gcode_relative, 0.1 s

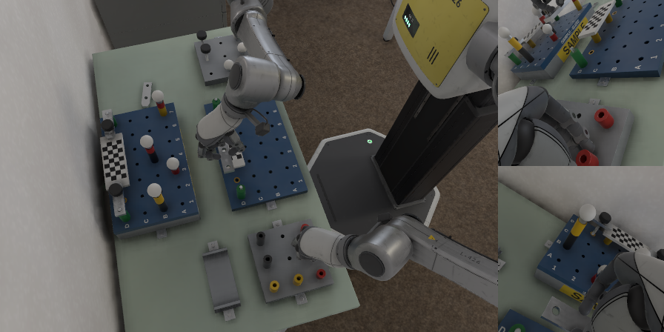R 592 82 140, -19 7 -98, 98 -8 -19, 8, tips 17 34 122, 18 69 123, 7 48 68, -11 46 60. L 450 324 40, 0 0 -100, -77 64 0, 13, tips 16 -33 134, 26 -64 135, 7 -61 135, -11 -44 65. Base. Camera 656 526 946, -12 -44 -89, -96 26 0

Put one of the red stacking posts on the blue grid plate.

T1 G91 G1 X-5.2 Y6.1 Z-13.9 A0.1 B0.4 C0.3 S0.0
T2 G91 G1 X0.0 Y0.0 Z0.0 A0.0 B0.0 C0.0 S0.0
